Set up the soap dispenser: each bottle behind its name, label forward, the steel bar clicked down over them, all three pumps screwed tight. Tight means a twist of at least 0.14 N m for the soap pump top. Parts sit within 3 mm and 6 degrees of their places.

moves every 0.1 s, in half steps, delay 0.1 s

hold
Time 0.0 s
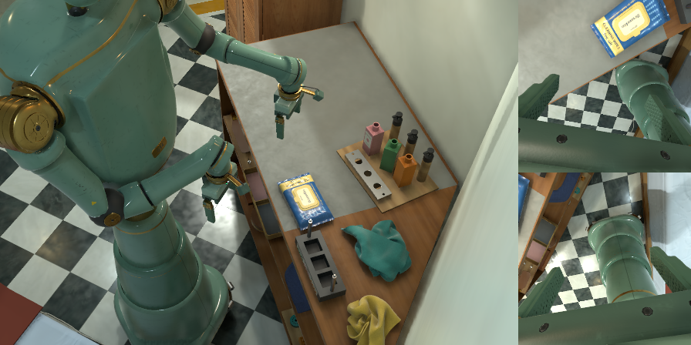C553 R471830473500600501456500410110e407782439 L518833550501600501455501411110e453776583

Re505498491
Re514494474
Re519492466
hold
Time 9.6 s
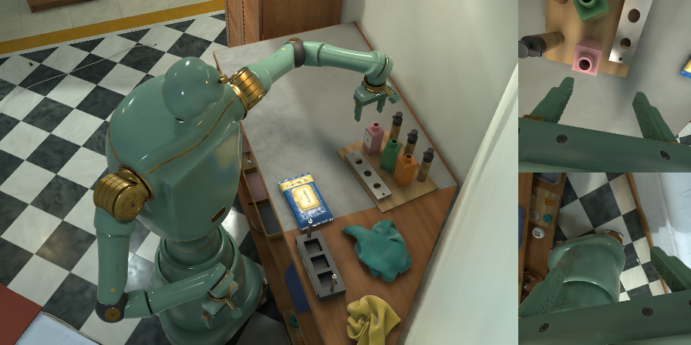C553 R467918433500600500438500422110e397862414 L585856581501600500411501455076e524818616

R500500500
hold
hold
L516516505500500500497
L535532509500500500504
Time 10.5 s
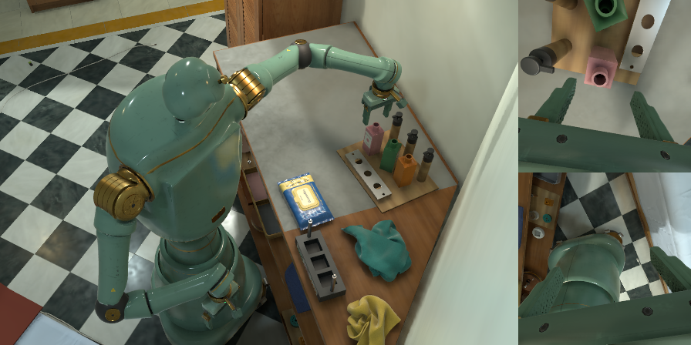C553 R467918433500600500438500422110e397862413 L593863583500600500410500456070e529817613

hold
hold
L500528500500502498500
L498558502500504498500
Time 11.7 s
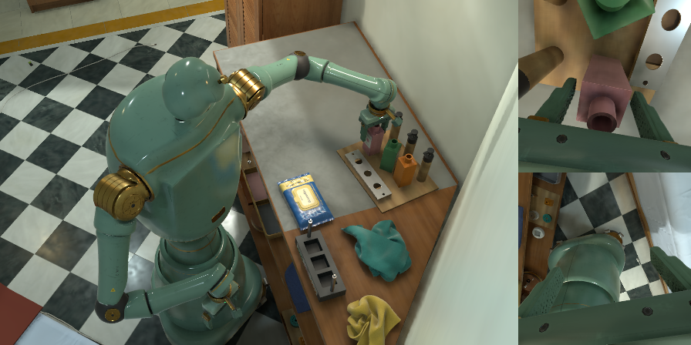C553 R467918433500600501438500422110e397862413 L593885583502600500409501458070e526827611

hold
hold
L500500500500500500460
L500500500500500500460
L500498500500500500460
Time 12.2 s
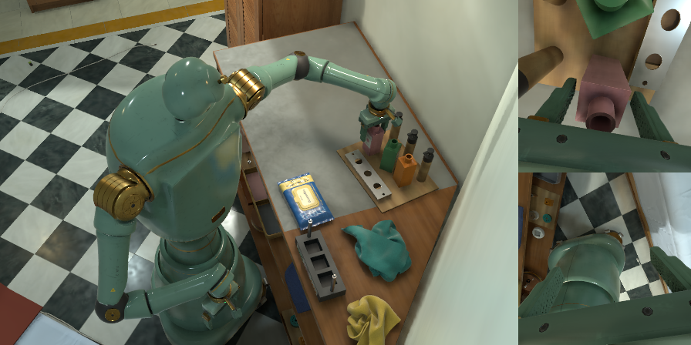C553 R467918433500600501438500422110e397862413 L593885583502600500409502458056e526828611

L500500500500500500460
L500500500500500500490
L500498500500500500490
L500484502500500500490e500500500
L500460502
L498436496
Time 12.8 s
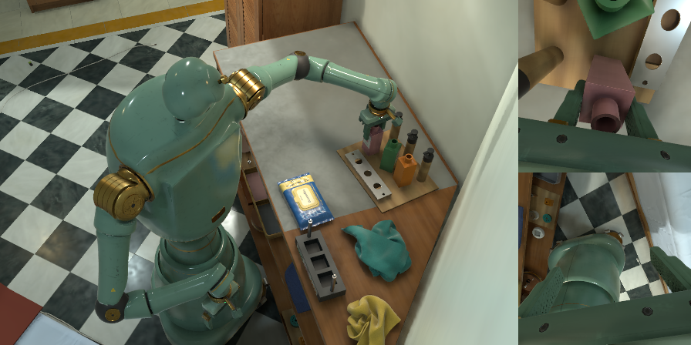C553 R467918433500600501438500422110e397862414 L593884583501600500409501458046e526827611

L492418483
L489420473
L489432471
L492456479
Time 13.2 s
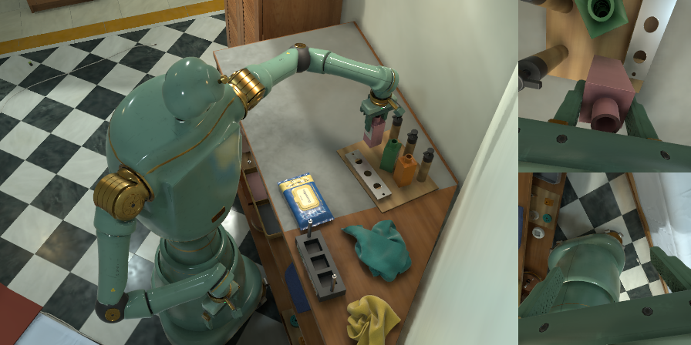C553 R467918433500600501438500422110e397862414 L592869580502600500409502458046e528820613

L497480488
hold
hold
hold
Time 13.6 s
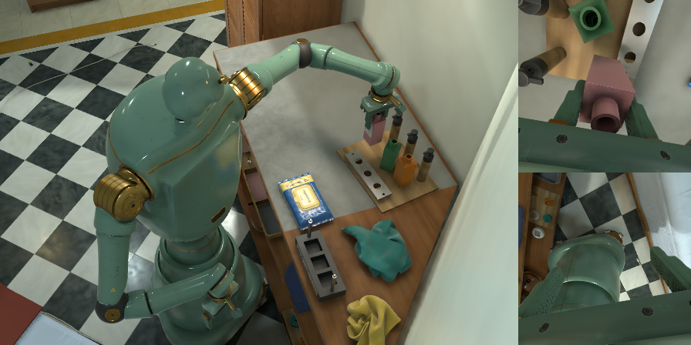C553 R467918433500600501438500422110e397862414 L592863577501600500409501458046e529816613

L498496500e500514496
Le499526492
Le499530490
Le501534486
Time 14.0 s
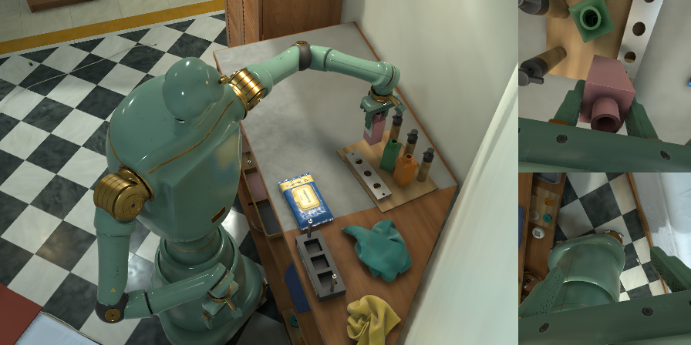C553 R467918433500600501438500422110e397862413 L591863577502600500409501458046e529819612

L498498496e501532486
L487488467e507508491
L472476432500502500500
L461464401500504500500
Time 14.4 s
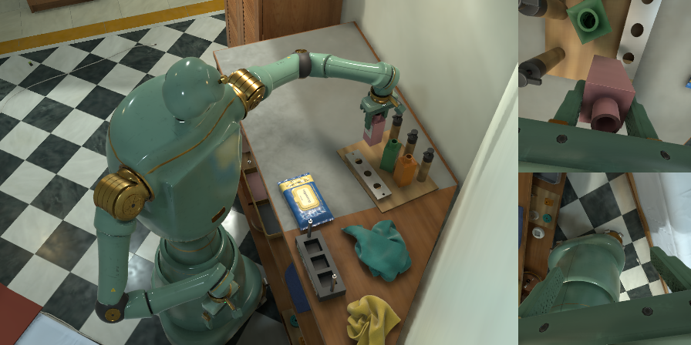C553 R467918433500600500438500422110e397862413 L590862575501600500409501458046e529825610

L454462388498506500500e537430493
L457470404e535442487
L465480429e527448487
L471484442498502502500e523464486
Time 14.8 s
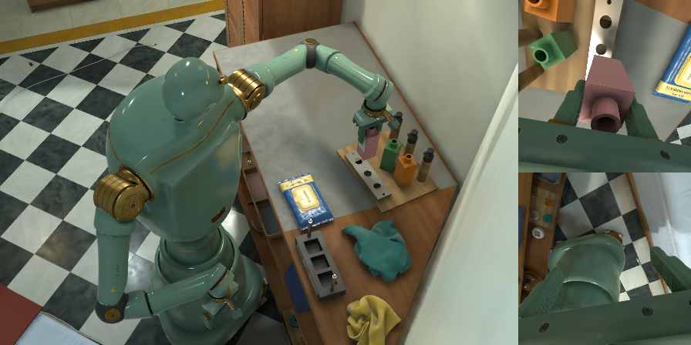C553 R467919433500600500438500422110e397862413 L582856554502600501408502461046e536812609

L471484444e524500476
L466478433498502500500
L456470414498504500500
L450464396
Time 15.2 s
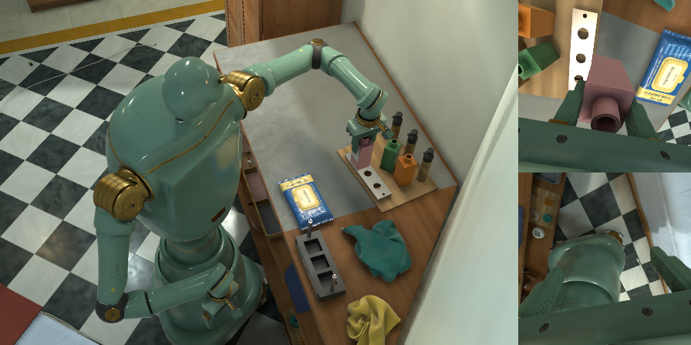C553 R467919433500600500438500422110e397862414 L575853541501600500408501461046e541811603

L447466386500504500500
L447476380498506500500e555502401
L445492379498506500500
L443502377498504500500
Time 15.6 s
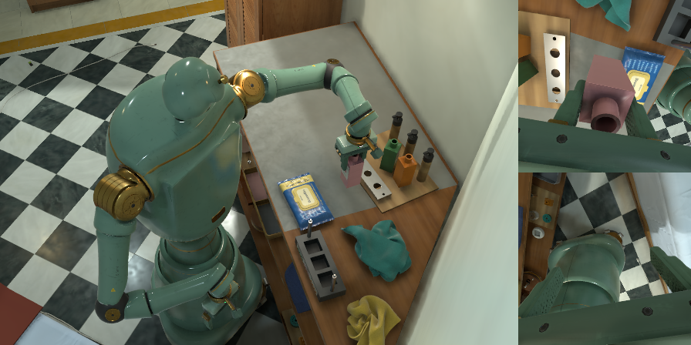C553 R467919433500600500438500422110e397862414 L564847517501600501406502465046e553815585

L443504381498504500500
L445500383498504500500e519512380
L445500383498504500500
L448502388
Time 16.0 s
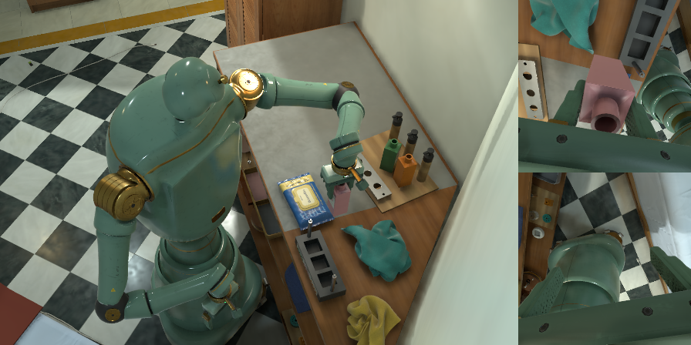C553 R467919433500600500438500422110e397862414 L552847492502600501405502468046e560816559

L455502404496502502500
L463510423496502502500e491496428
L477532450e488514457
L489558473
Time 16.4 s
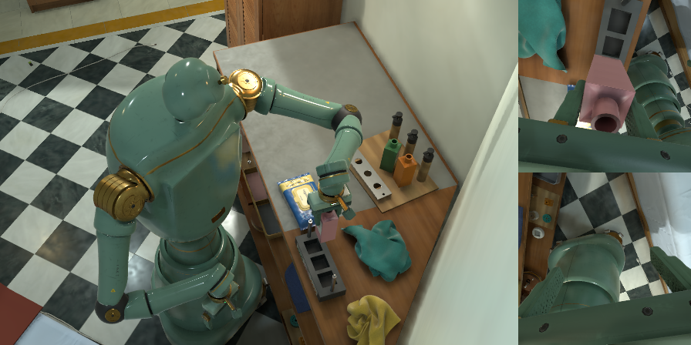C553 R467919433500600500438500422110e397862413 L543849471501600501404502471046e559815537

L499592492
L504606502e467592515
L502598502e465586515
L500572500
